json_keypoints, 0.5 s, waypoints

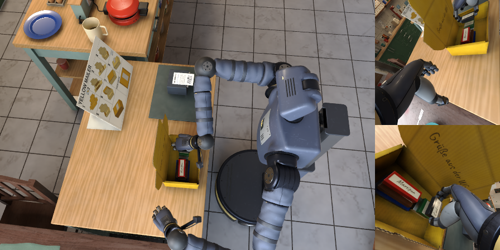R 468 42 946, 1 -26 -97, 100 3 0, 52, tips 14 12 124, 24 80 125, 6 79 125, -10 43 56, -22 41 51. L 484 395 1002, 0 0 -100, -67 74 0, 80, tips 15 1 125, 21 -94 125, 4 -94 126, -13 -95 122, -27 -96 107. Base. Camera 353 550 2304, 8 -42 -90, -99 -12 -3
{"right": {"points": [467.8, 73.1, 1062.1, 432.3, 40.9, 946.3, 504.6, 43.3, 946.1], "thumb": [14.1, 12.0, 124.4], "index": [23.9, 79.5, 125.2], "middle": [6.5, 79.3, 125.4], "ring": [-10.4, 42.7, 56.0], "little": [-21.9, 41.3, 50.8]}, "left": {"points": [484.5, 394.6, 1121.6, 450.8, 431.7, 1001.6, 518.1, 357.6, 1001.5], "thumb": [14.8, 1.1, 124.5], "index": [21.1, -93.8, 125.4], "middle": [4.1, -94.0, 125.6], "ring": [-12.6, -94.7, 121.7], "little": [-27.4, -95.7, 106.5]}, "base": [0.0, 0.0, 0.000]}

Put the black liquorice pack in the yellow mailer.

{"right": {"points": [468.2, 71.5, 1043.6, 440.7, 40.2, 927.4, 498.3, 42.1, 927.5], "thumb": [15.2, 36.1, 120.5], "index": [22.8, 66.6, 123.4], "middle": [5.8, 66.1, 122.5], "ring": [-10.6, 43.0, 55.7], "little": [-21.5, 41.3, 50.8]}, "left": {"points": [484.2, 394.5, 1121.9, 451.3, 431.8, 1001.8, 517.9, 357.2, 1002.0], "thumb": [14.8, 1.0, 124.5], "index": [21.1, -93.3, 125.4], "middle": [4.1, -94.2, 125.6], "ring": [-12.5, -93.9, 121.6], "little": [-27.3, -95.9, 106.6]}, "base": [0.2, 0.0, 0.000]}
